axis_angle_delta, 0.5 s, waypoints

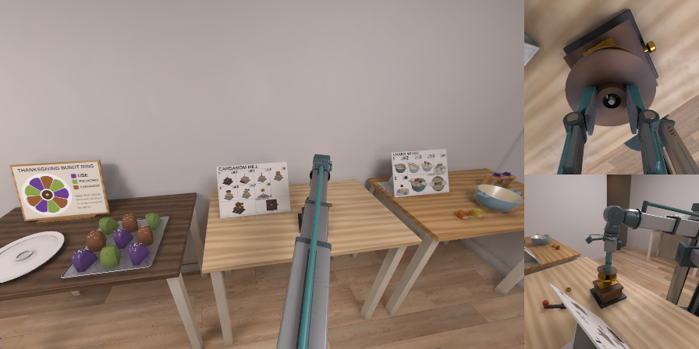R 421 -687 1023, 3 -10 -99, -97 -23 -1, 31. Base. Camera 19 106 1651, 62 -61 -49, -70 -71 0

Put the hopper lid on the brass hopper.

position: 0.0 -0.2 -0.9; rotation: 0.78 0.63 0.00 7.2; gripper: 0.0
base: 0.0 0.0 0.0
